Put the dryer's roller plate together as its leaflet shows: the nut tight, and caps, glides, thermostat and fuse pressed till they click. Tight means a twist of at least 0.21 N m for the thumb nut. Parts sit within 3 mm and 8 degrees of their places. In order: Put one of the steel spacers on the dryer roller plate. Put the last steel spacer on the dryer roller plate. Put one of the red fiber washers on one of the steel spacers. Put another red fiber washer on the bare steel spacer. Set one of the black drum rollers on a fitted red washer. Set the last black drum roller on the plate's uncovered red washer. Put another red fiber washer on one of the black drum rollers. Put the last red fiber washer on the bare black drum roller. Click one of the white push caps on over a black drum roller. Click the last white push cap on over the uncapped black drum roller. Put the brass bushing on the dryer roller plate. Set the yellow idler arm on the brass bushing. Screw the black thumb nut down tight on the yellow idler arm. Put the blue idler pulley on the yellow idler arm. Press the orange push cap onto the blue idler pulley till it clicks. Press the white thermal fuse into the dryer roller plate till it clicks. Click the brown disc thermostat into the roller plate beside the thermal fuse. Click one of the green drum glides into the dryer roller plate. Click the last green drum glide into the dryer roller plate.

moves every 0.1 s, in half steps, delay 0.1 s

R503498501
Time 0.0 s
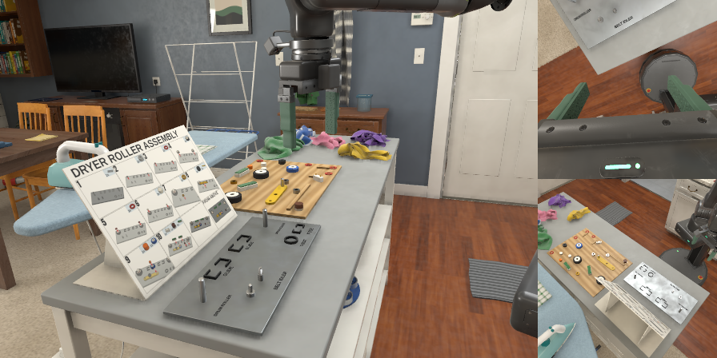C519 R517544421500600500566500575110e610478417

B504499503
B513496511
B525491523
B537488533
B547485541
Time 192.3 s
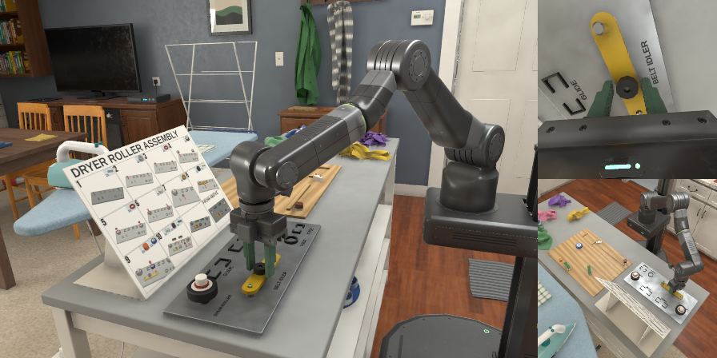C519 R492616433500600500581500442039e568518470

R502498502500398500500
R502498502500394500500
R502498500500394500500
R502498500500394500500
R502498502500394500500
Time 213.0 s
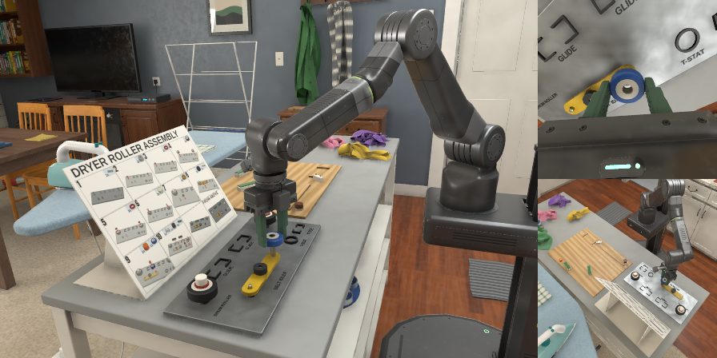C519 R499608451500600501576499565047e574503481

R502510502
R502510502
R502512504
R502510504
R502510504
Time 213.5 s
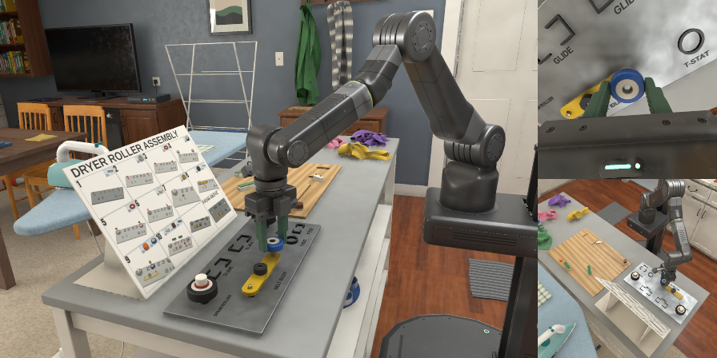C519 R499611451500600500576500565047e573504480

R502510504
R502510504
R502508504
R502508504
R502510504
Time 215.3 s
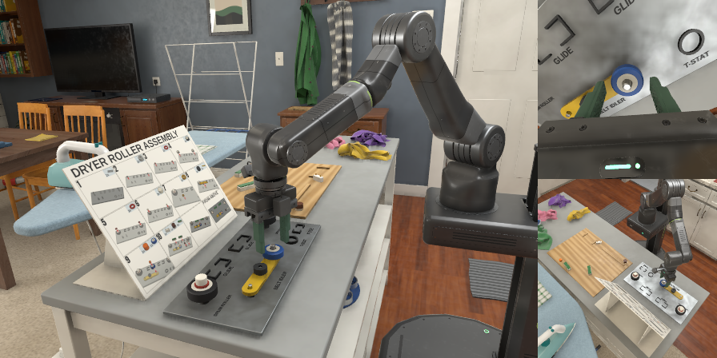C519 R499609451500600500576500565061e573503481

R502458500
R502486500
hold
R502498502
B500499500
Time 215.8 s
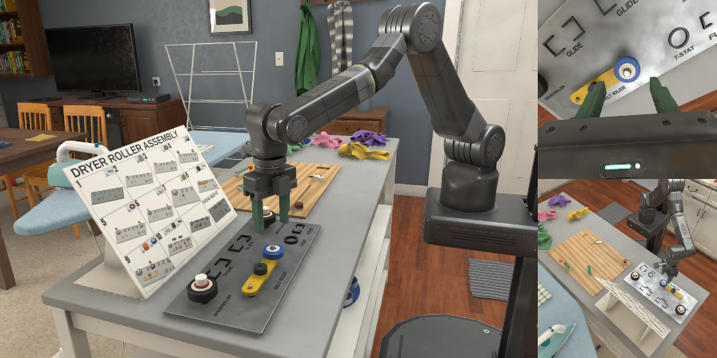C519 R499599451500600500576500565061e576500483

B500490500
B500476500
B501461500
B501452500
B501452501
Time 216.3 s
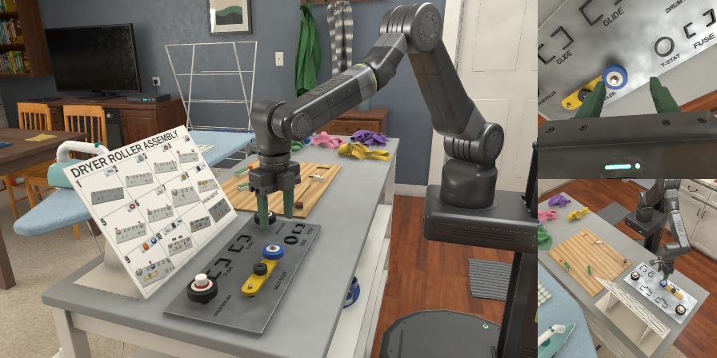C519 R502599460500600500576500565061e580500492

B500460501
B500473500
hold
hold
hold
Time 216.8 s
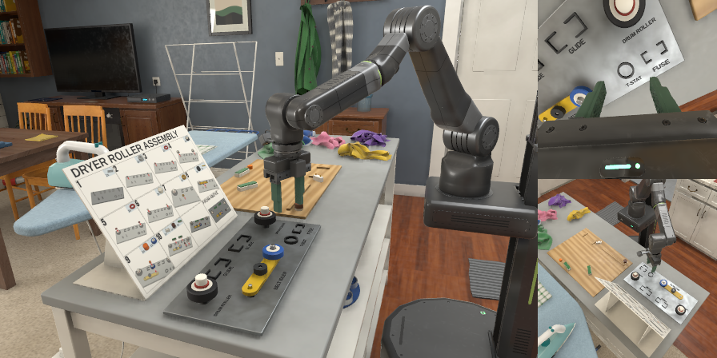C519 R509599477500600500576500566061e586500508

hold
hold
R497496530500500500477
R491498559
R485498582
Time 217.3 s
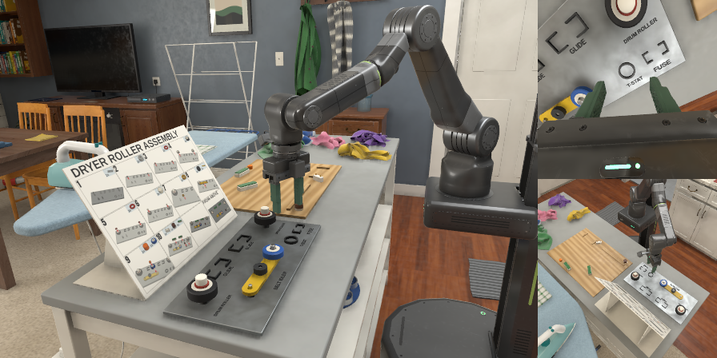C519 R508599479500600500576499566061e586500509

R482498594
R481500602
R482500608
R482498608
R482498608
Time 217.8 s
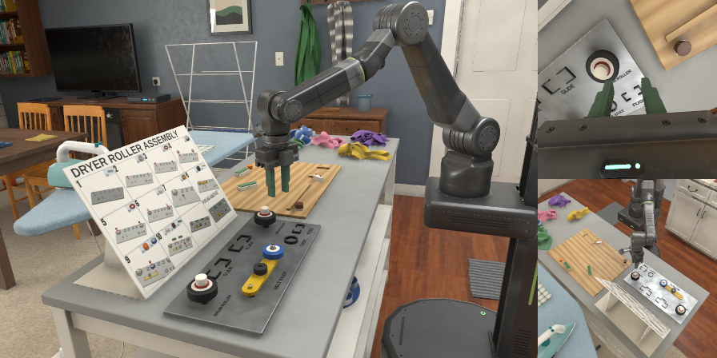C519 R503599505500600500576500566038e583497522

R480496608
R478494608
R480496608
R482498610
R482498608
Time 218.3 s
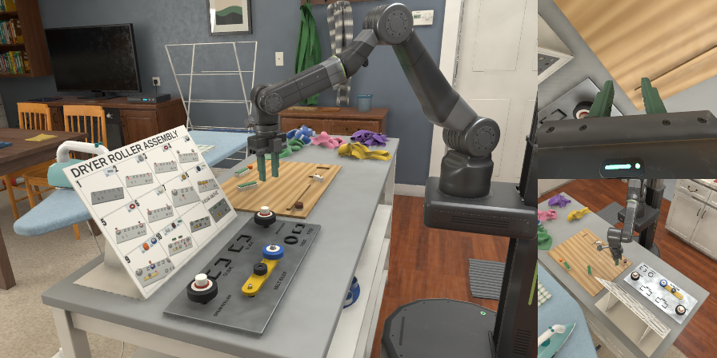C519 R497599535500600500575500566038e578497535

R480498608
R482498608
R482500608
R482500608
R482498608
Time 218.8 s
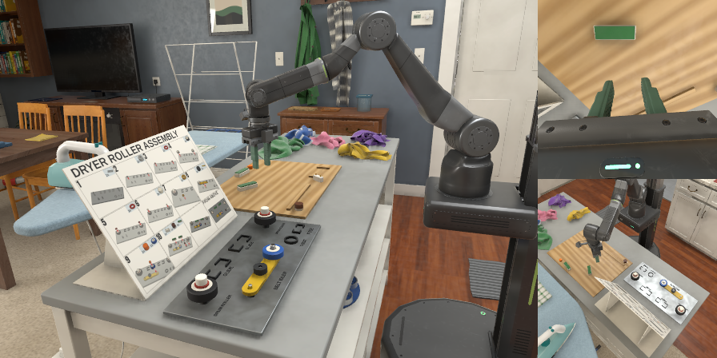C519 R491599565500600500575500566038e573500550

R482498608
R482498606
R480498606
R478498608
R480498608
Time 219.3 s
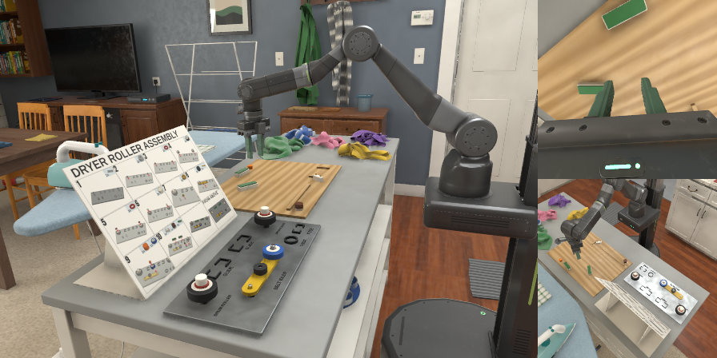C519 R485599594501600500576500566038e566509564

R482500606
R481508600
R484522592
R489542561
R495552531
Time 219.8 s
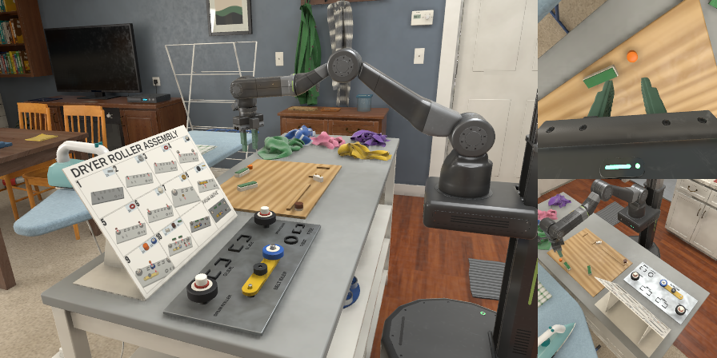C519 R479601623501600500575500566038e559526580

R499534508
R502510502
hold
hold
hold
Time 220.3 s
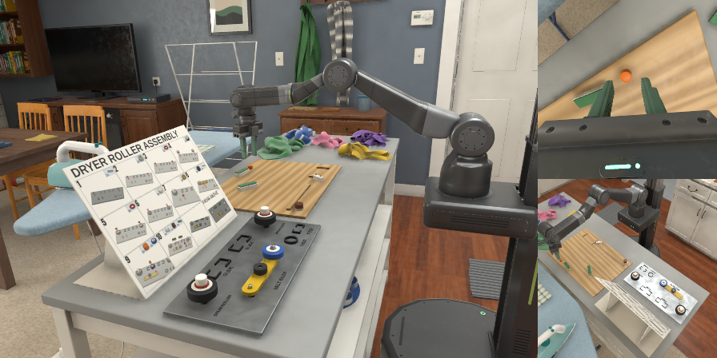C519 R478609627500600500576500566038e557531583

hold
R502498498
R502498496
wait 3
R502516498
R502534496
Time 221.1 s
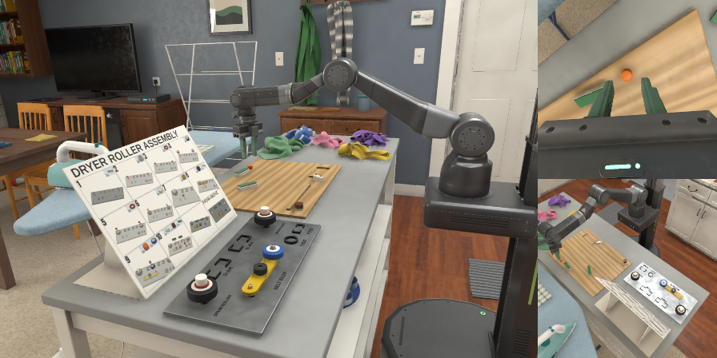C519 R478609627500600500576500566038e557531582

R502540496
R502534498
R502526498
R502518498
R502508500
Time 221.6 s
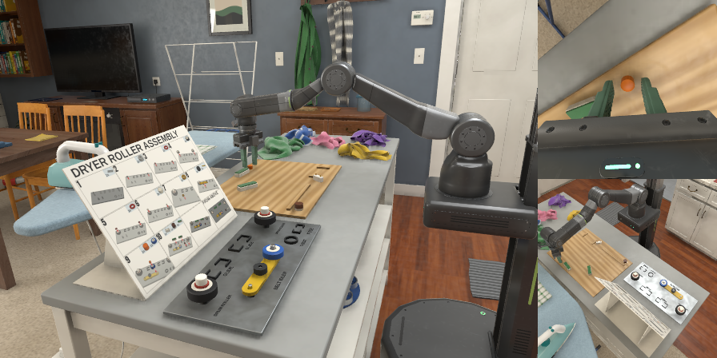C519 R478618626501600500576499566038e556534582

hold
hold
R502498498500500500462
hold
hold
R502498500
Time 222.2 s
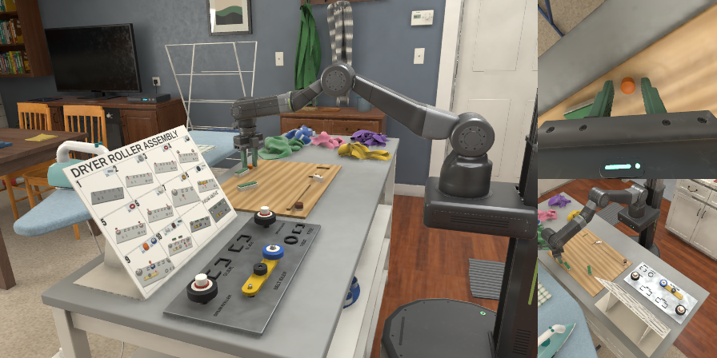C519 R478620626501600500576499566038e556534582

hold
hold
hold
hold
R502468500
R504438496
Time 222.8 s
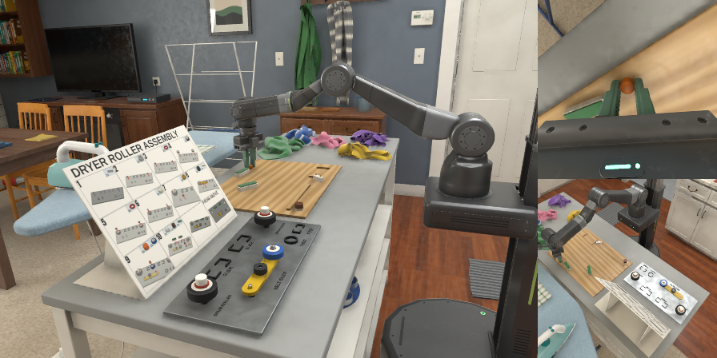C519 R478619626501600500576499566019e556535582

R506414479
R508412453
R511436417
R516470388
R517490374
